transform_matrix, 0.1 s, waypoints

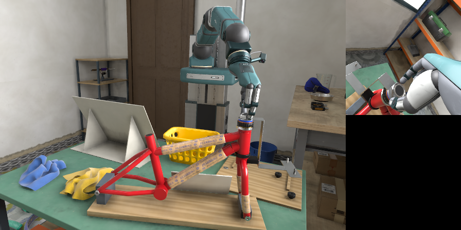R 755 352 1069, 0 0 -100, 90 43 0, 23, tips 15 19 124, 16 71 125, 6 44 70. Base. Camera 1446 431 1234, -89 -39 -26, -40 91 2
matrix: -0.432 0.902 -0.004 0.755 0.902 0.432 0.000 0.352 0.002 -0.004 -1.000 1.069; gripper: 0.023; thumb: 0.015 0.019 0.124; index: 0.016 0.071 0.125; middle: 0.006 0.044 0.070
base: 0.000 0.000 0.000

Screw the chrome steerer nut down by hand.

matrix: -0.425 0.905 -0.002 0.756 0.905 0.424 -0.006 0.351 -0.004 -0.004 -1.000 1.069; gripper: 0.021; thumb: 0.002 0.022 0.124; index: 0.028 0.068 0.125
